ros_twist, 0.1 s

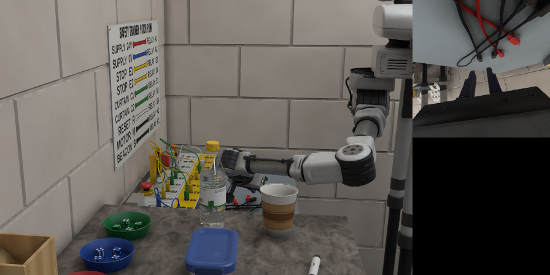R 571 69 62, -26 -74 -62, 94 -34 0, 25. Base. Camera 363 1634 641, 23 -94 -25, -97 -24 0

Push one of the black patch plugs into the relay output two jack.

twist: {linear: {x: 0.001, y: -0.011, z: -0.020}, angular: {x: 0.00, y: 0.00, z: 0.00}}
gripper: {position: 0.025}
cmd_vel: {linear: {x: 0.000, y: 0.000}, angular: {z: 0.00}}
